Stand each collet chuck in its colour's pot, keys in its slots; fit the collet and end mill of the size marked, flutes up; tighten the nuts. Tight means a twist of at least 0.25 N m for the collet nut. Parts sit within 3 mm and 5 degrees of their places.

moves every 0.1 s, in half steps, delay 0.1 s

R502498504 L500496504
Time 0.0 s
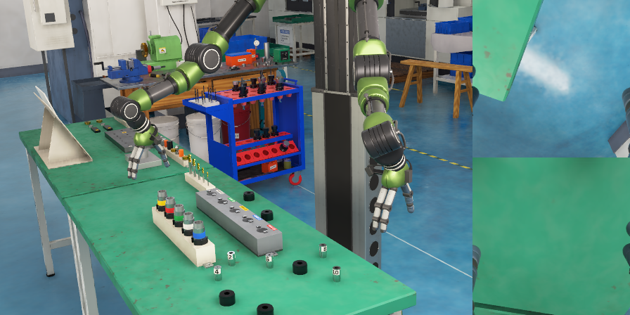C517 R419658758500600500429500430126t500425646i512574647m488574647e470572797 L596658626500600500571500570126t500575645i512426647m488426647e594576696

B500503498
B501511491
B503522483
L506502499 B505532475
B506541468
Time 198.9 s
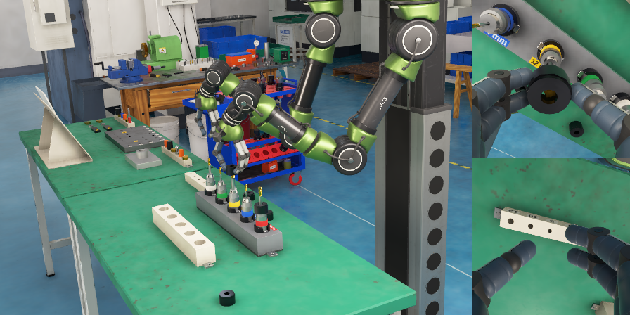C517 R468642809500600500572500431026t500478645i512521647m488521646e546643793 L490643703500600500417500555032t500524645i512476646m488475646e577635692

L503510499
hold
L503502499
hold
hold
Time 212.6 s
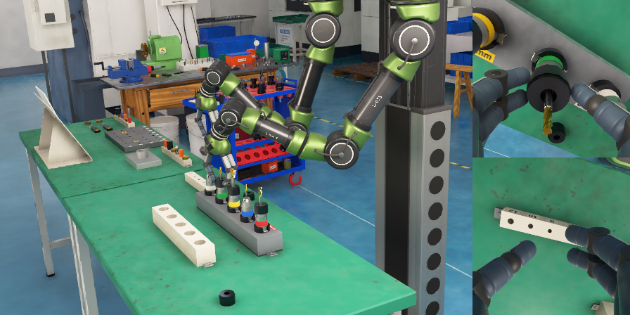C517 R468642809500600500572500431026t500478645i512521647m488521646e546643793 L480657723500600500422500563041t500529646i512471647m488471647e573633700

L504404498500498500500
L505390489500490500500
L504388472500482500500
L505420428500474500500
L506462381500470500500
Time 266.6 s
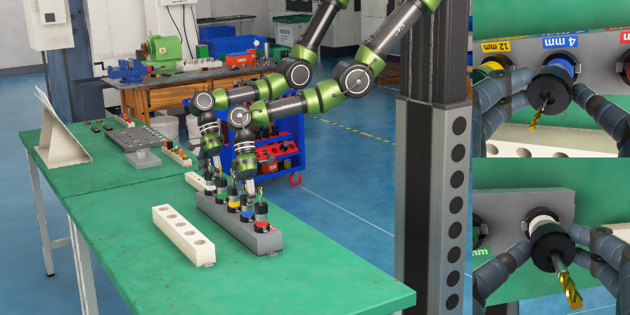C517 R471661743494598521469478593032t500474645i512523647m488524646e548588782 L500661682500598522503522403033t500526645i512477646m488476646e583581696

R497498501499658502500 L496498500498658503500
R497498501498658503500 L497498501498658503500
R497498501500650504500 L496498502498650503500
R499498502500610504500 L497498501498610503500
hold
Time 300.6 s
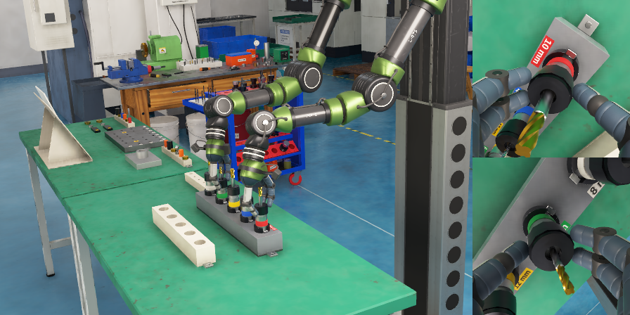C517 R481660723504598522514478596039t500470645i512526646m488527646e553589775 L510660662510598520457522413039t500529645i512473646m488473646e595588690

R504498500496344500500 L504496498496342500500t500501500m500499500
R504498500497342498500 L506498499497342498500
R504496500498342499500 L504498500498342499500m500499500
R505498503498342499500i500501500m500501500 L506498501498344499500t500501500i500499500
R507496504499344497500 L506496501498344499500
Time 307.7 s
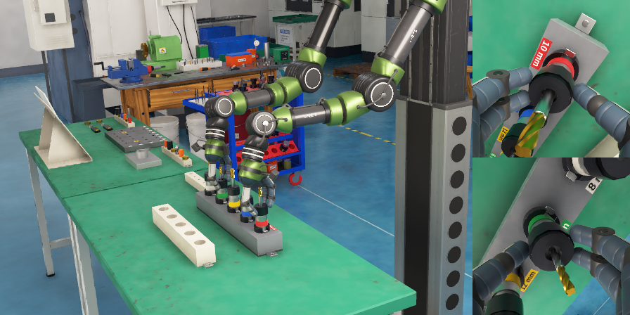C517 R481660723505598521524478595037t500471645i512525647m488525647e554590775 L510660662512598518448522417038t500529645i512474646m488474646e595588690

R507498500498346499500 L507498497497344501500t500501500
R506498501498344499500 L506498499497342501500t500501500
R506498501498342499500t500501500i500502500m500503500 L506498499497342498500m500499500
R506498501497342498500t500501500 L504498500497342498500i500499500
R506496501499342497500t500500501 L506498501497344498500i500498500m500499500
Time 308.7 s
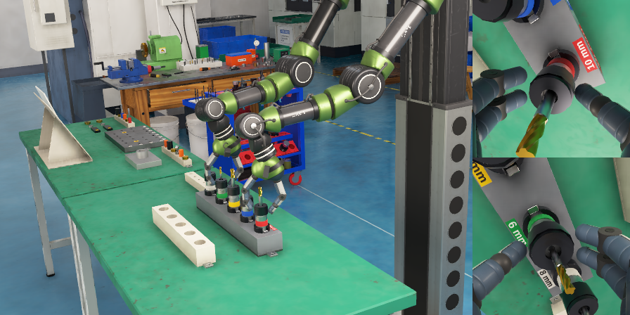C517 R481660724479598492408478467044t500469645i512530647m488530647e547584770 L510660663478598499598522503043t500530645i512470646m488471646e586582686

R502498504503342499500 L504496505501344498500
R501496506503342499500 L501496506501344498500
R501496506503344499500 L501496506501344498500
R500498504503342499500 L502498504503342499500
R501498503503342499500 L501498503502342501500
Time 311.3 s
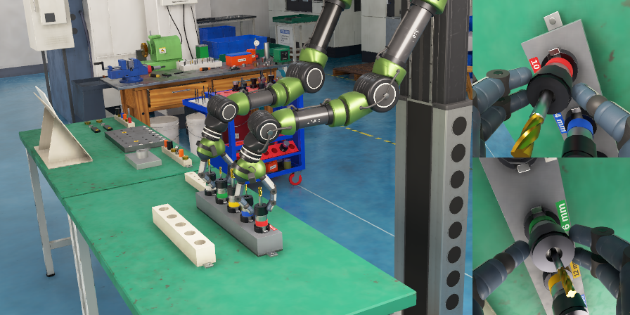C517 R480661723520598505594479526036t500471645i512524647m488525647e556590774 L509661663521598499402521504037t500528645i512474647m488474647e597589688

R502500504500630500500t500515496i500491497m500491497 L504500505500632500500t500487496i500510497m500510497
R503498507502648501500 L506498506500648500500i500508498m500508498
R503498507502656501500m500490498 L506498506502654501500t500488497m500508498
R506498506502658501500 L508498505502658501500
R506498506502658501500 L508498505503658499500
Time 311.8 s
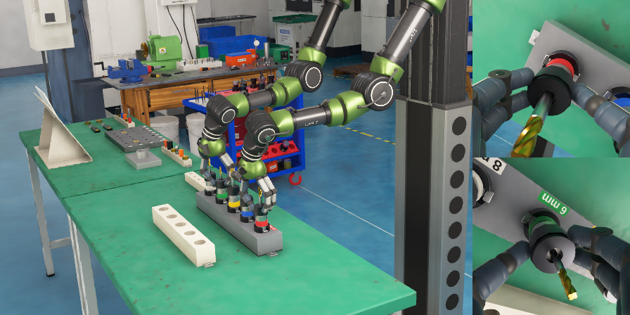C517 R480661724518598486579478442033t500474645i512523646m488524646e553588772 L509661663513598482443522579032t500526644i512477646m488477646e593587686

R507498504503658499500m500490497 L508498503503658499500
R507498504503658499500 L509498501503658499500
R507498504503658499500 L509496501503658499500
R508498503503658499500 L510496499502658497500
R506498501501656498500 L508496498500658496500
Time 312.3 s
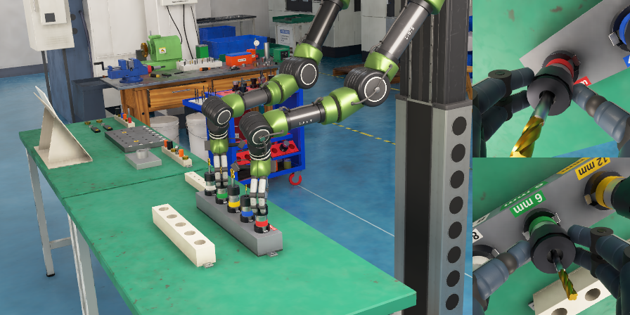C517 R481661724496598478485478404032t500474645i512523646m488525646e549584769 L510661663489598481543522587032t500526644i512477646m488477646e588583685

R507498500501656498500 L507496497499658497500
R506496499501656498500 L508498495499658497500
R506496499499658497500 L506496494499658497500
R504498498499658497500 L504496493498658499500
R504498498499658497500 L503496495498658499500
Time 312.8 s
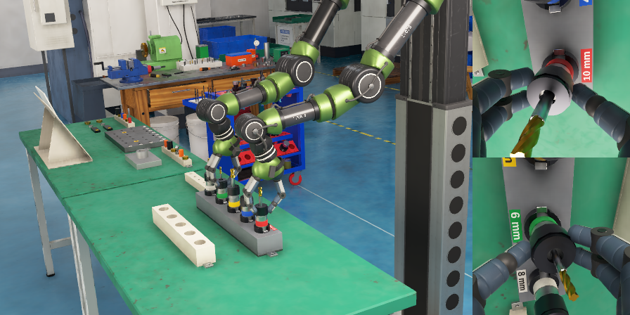C517 R481661723479598493408478468032t500475645i512523646m488525646e546583769 L510661662478598500598522502032t500526644i512477646m488477646e586581686

R504498498498658499500 L500496496498658499500
R504496498498658499500 L500498496497658501500
R501498498498658499500 L499498497497658501500
R501498498497658501500 L499496497497658501500
R498498499497660501500 L498496499497658501500
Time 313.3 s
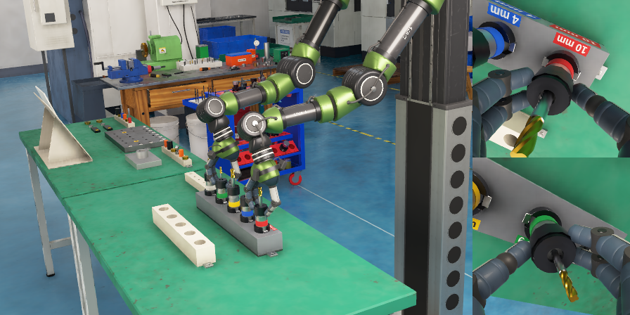C517 R481661723485598515428478566032t500475645i512523646m488525646e549586773 L510661662490597520547522415032t500525644i512477646m488477646e590585689

R498498499499660502500 L497496501497658501500
R497498501499660502500 L497498501499658502500
R499498502498658503500 L499498502499658502500
R498498503498650503500 L498496503498648503500
R499498502498608503500 L499496502498608503500
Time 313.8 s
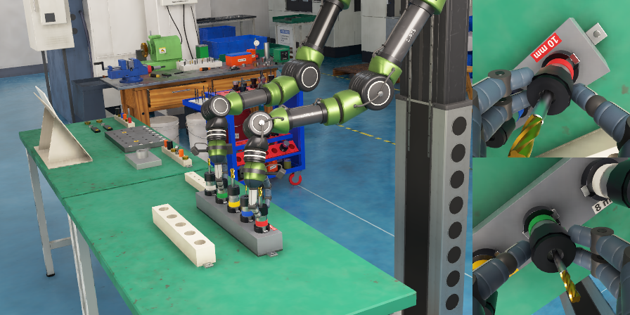C517 R480661723507597521526478594032t500474645i512523646m488525646e554590775 L509661662513597518446522419032t500525644i512476646m488476646e595588689

R499498502500562504500 L500496500500562504500
hold
hold
R502498501
L502496501500500500500
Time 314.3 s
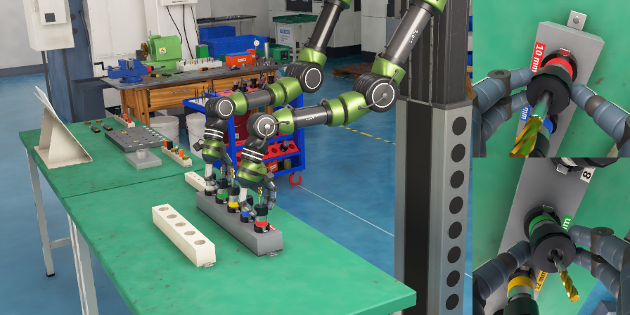C517 R480661723513598516559479578032t500475645i512523646m488525646e555590775 L509661662517598512420521444032t500525644i512476646m488476646e597589689

hold
Rt500508498i500493499m500491498 Lt500492498i500507498m500507498
R502496501t500503499i500498499m500497499 Lt500497500i500502500m500503500
R503496502502492501500t500499500i500501500m500501500 L504494500500492500500t500501500i500499500m500499500
R504496500502452501500t500498500i500502500m500502500 L504494500500452500500t500502500i500498500m500498500
R504496500502404501500t500497500i500503500m500504500 L507496500500406500500t500503500i500497500m500497500
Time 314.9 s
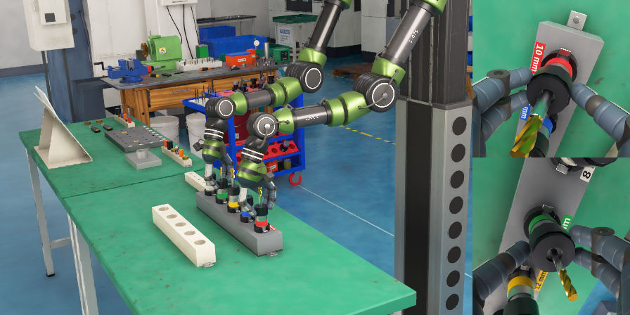C517 R480661723512598518554479581036t500472645i512525646m488525647e555590775 L509661662516598513424521439036t500527645i512474646m488474647e596589689

R506496501499368502500i500503500 L508498498500370500500
R504496500497352501500 L508500498498352499500i500498500m500498500
R506498499497346501500 L507498497498346499500
R506498499498344499500 L506498499498342499500
R506498501498342499500i500502500m500501500 L506498499498342499500t500500499
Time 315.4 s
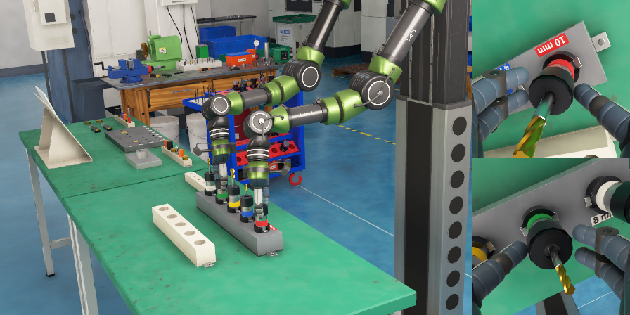C517 R481661723492597521463478590041t500470645i512528646m488529647e551588774 L510661662498598522508522403040t500529645i512472646m488472647e593587689

R506496501498342499500 L506496499498342499500
R507498504499342497500 L507498500498344499500
R505496503499342497500t500499501i500501500 L506496501499344497500i500499500m500499500
R507498504500344496500 L507498504499344497500t500501501
R504496505499344497500 L507496504499342497500
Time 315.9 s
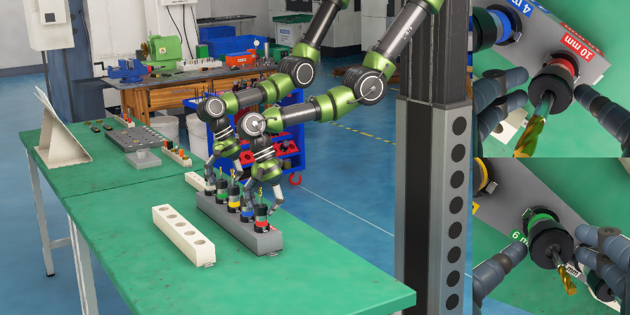C517 R481661724478598502403478509043t500469645i512529646m488530647e547584771 L510661663479597509590522462041t500529644i512471646m488471647e587583687

R504498505501344498500 L507498504499342497500t500501501i500499500m500499500
R504498505501342498500 L505498503502342497500
R502496504503342499500 L504496505502344497500
R501496506503342499500 L501496506501344498500
R500496504503342499500 L501496506501342498500
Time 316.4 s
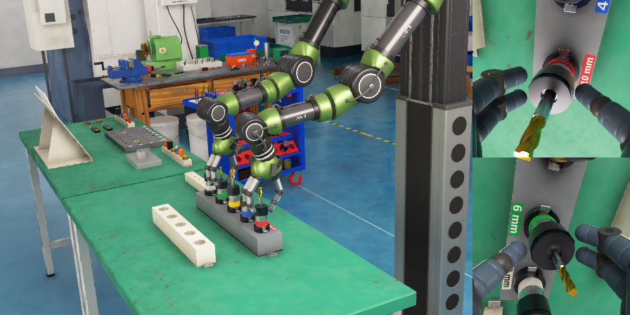C517 R480661724488597481447478418044t500469646i512529646m488530647e548584769 L510661663483598486576522561043t500531645i512470646m488470647e586581685

R500498504503342499500 L501498506503342499500t500501500
R501498503503342499500 L500498504503342499500
R501498503502344501500 L501498503502342501500
R499498502502344501500 L499498502502342501500
R497498501501342503500 L499498502502342501500
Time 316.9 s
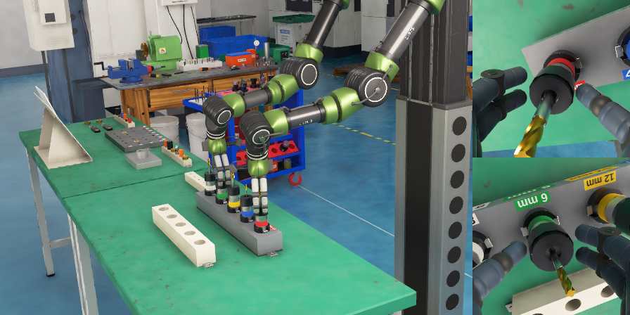C517 R480661723511597481547478415044t500469646i512529646m488530647e551587770 L510661663505598479481522596044t500531645i512470646m488470647e591585685

R497498501501342503500 L499498502502342501500
R498498499501342503500 L498498499501344503500
R500498500501344503500 L498498499501344503500
R498498499500352504500 L498498499501352503500
R498498499500392504500 L497498501501392503500
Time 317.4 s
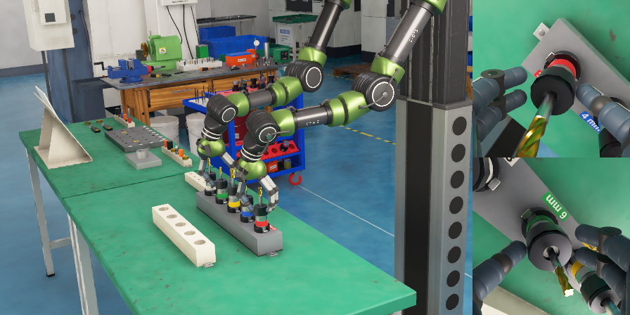C517 R481661723523597501597477502044t500469646i512529646m488530647e555590773 L510661662521598494407522528044t500531645i512470646m488470647e596588687

R498498499500438504500 L498498503501438503500
hold
hold
hold
hold
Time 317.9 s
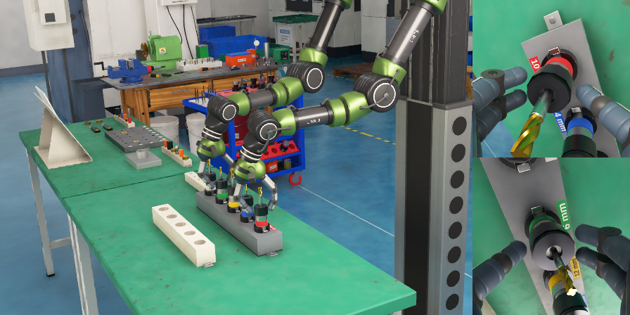C517 R480661723520598506594479528044t500469646i512529646m488530647e556590774 L509661663521598500402521502044t500531645i512470646m488470647e597589688

R502500504498500499500t500505500i500496500m500496500 L503500499497500501500t500496500i500504500m500504500
R502504504t500506500i500495500m500495500 L503502499i500505500m500505500
Rm500495500 Lt500496500m500505500
R502502501t500501500i500495500m500495500 Lt500496500i500505500m500505500
Ri500495500m500499500 Lt500496500i500505500m500499500
R502500501500508500500 L502500501500508500500t500501500i500500501m500501500
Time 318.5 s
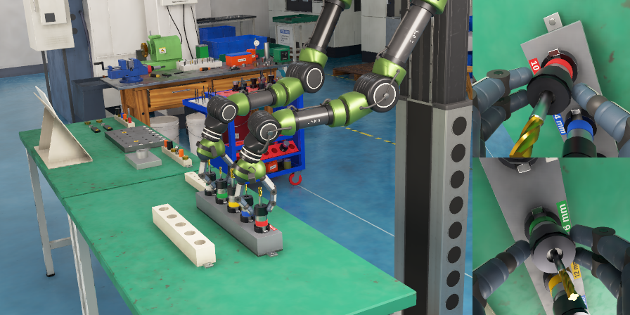C517 R480661723520598506594479528035t500473646i512524647m488525647e556590775 L509661662521598499402521502035t500527645i512476647m488474647e597589688

R502500504500546500500t500504499i500499500m500498500 L502500504500546500500t500497499i500502499m500503499
R502500504500592500500t500508498i500498499m500495499 L504500505498592499500m500505499
R503500507500626500500t500506498i500499499m500496499 L504498505500626500500t500496499i500503499
R503498507500644500500 L504498505501644498500
R505498508502650501500i500498499 L506498506503650499500t500495499
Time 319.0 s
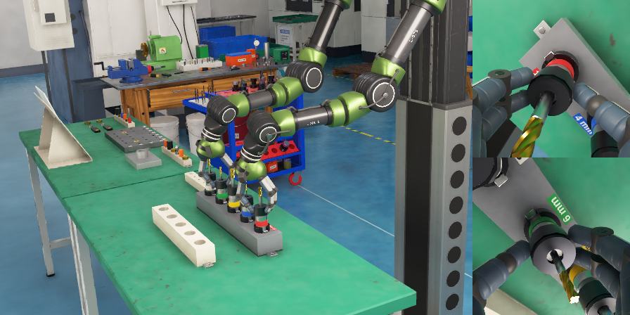C517 R480661724521598493593478472034t500474645i512524646m488525647e555589773 L509661663518598487420522555034t500527645i512476646m488476646e595588687

R506498506502652501500t500506499i500497499m500496499 L506498506503652499500
R506498506503654499500 L507498504503652499500t500494499i500503499
R507498504503654499500 L508498503503654499500
R507498504503652499500m500495499 L509498501503654499500
R505496503503652499500 L509498501501652498500
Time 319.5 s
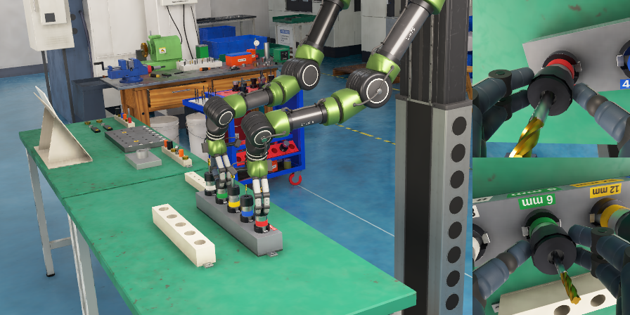C517 R481662724505597478522478405033t500474645i512524646m488525647e551586770 L510661663498598478508522597034t500527645i512477646m488476647e590584685

R506498501503652499500 L510498499501652498500
R506498501501652498500 L508498498499652497500
R506498501501652498500 L508498495500652496500
R506498499499652497500 L507498497500652496500
R506496499499652497500 L506496494499652497500
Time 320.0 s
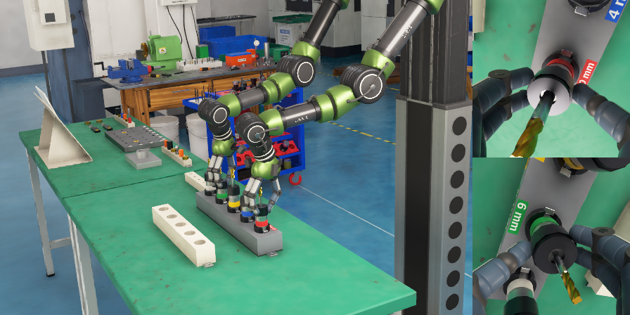C517 R481662724484598485428478434033t500475645i512524646m488525647e547583769 L510661663480598491589522541034t500527645i512476646m488476647e586581685

R504496498499652497500 L506496494499652497500
R504498498499654497500 L503498495497652498500
R502498497499654497500 L503498495497654498500
R502498497498654499500 L500496496498654499500
R502498497498646499500 L500496496498646499500t500495499
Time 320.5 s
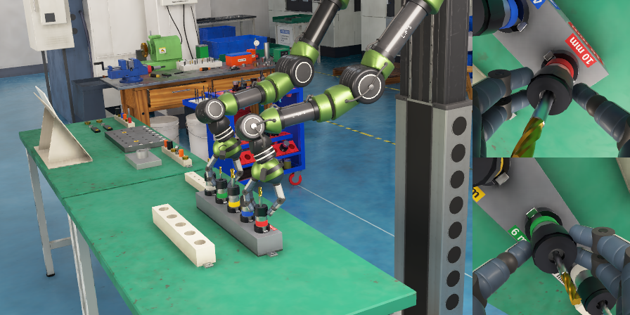C517 R481662723480598507407479529033t500474645i512524646m488525647e547584771 L510661662482598512580522443034t500527645i512475647m488476646e587583687

R501498498497608498500 L504498498497606498500m500502500
R503496499 Lt500497499m500501500
Rt500504500i500494499m500496499 L504498500498526499500
Rt500504499 Lt500496499i500506498m500502499
Rt500505499i500493499 Lm500503499
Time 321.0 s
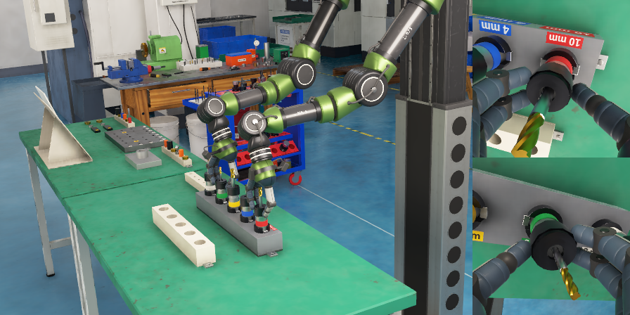C517 R481661723486598514430480568034t500474646i512525647m488524647e549586773 L510661662491598518546520413034t500526645i512474647m488476647e589584689

Ri500494499
Rt500508498i500492498m500495498 Lt500493499i500508499m500505499
Rt500515495i500487496m500489496 Lt500486496i500514496m500511497
Rt500523491i500481493m500483494 Lt500479492i500520494m500517494
Rt500523491i500480493m500483494 Lt500479491i500521493m500518494
R502498501501506503500i500480493m500483494 L505498503500506500500t500479492i500522493m500518494
R500496500502538501500 L503498502500536500500
R500496500502572501500 L502498501500572500500
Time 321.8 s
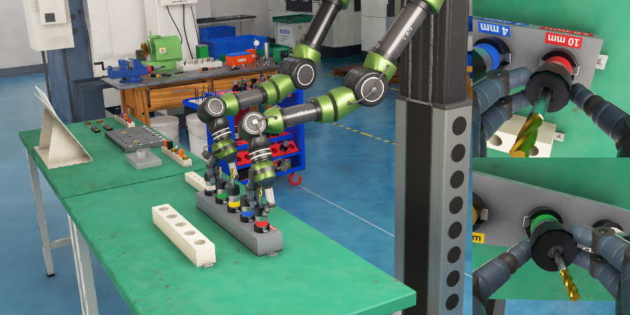C517 R481662723486598514431480570031t500476645i512524646m488523646e549587773 L510661662491598518544520412031t500524644i512475647m488476646e590585689

R498496499500600500500 L502498501500600500500
R498496499500608500500 L502498501500608500500
R500496500500582500500 L502498501500582500500
R502498501499550502500
Rm500481494
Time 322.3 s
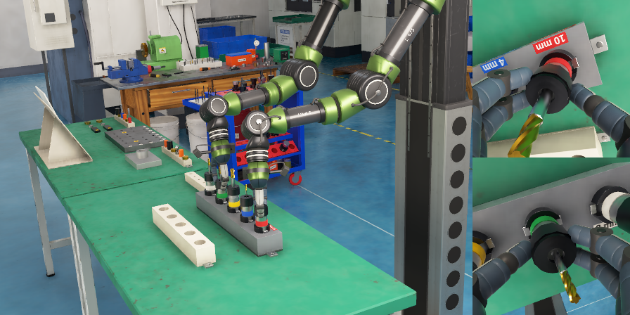C517 R480662723497598520481480596030t500476645i512523646m488524646e551588775 L509661662503598520489520403030t500523644i512475647m488477646e593587690

R506498501
hold
hold
Rt500516494i500486495m500485495 Lt500485495i500516495m500513496
Rt500506499i500495499m500495499 Lt500495499i500506499m500505499
Rt500499500i500501500m500501500 Lt500501500i500499500m500499500
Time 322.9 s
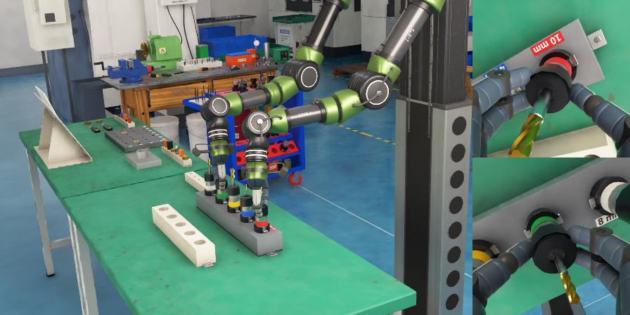C517 R480661723497598519486480597031t500475645i512523646m488525647e552589775 L509661662504598519484520403031t500524644i512475647m488477646e593587690

R505494503t500498500i500502500m500502500 L504494500502504501500t500502500i500498500m500498500
R505474503t500497500i500503500m500503500 L504476500t500503500i500497500m500497500
R503448502t500497500i500503500m500504500 L502452501t500503500i500497500m500497500
R502416501 L502422501i500497500
R502398501500494500500i500503500 L504400500500500500500m500497500
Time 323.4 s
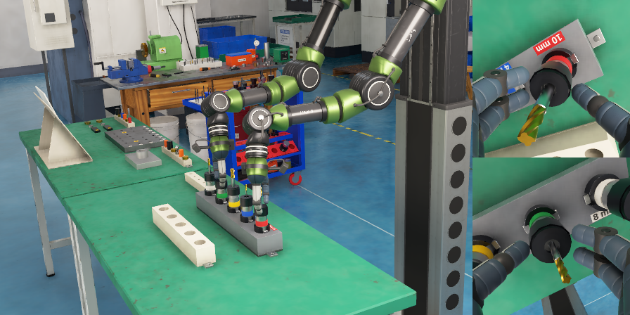C517 R481655723497598520487480597040t500471645i512528647m488529647e553589776 L510655662504598520482520404039t500528644i512471647m488472647e594588690

R503406502503466499500t500499500 L511390497498496499500t500502501
R503426502503432499500t500499500 L526392488497492501500t500502501
R506450499502402501500 L562422468496484500500t500502501
R509466494500382500500 L599456447494476499500
R512476489498372503500 L628486431492472497500t500501500
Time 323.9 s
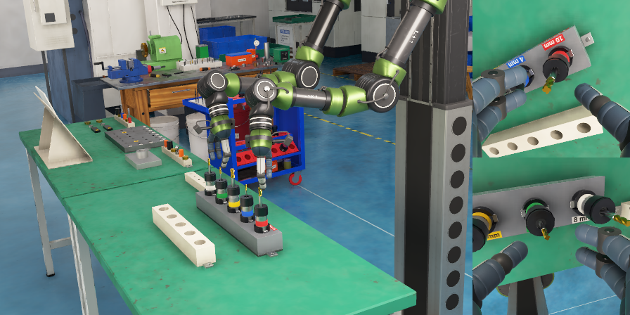C517 R481641723488598517446479581043t500470645i512530647m488530647e551588774 L517638657502598518489518402043t500530646i512470647m488470647e600591690

R514482485497368508500 L640498423490470496500
R518488483494370525500 L644504420489470498500
R518492483487374539500 L646506422489468498500
R518494483489376547500 L645508423489468498500
R517494485495374549500 L644508425489468498500
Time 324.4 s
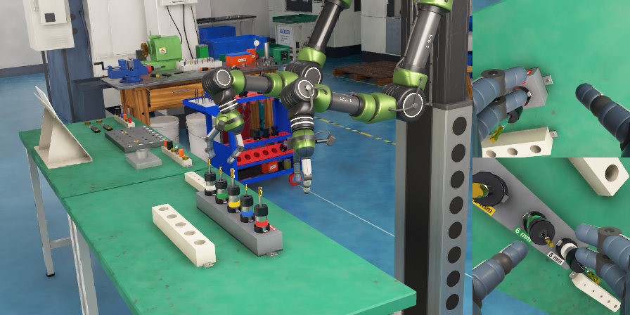C517 R482639719464593491407465512043t500470645i512530647m488530647e557591775 L545638641500599511511511401044t500531645i512470647m488470647e619599691

R514494485506372544500 L643508422488470497500
R512496484516372538500t500499501 L643508422489470495500
R511494483526370530500 L640508423490470496500
R511496483534370521500 L638508423489470498500
R509494482540370511500 L628508431489472498500
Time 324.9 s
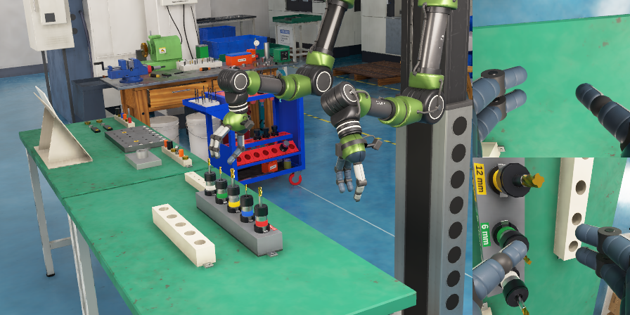C517 R484638715462585464444448436044t500469646i512530647m488530647e563594777 L573640625499600505531505405044t500531645i512470647m488470647e633602694

R509494482545372500500 L613506441490476496500
R508494479546374486500 L591504453492480497500
R507492478547376478500 L567502464494486499500
R507492478539374479500 L542502479
R509492478528370485500 L522500490498496499500
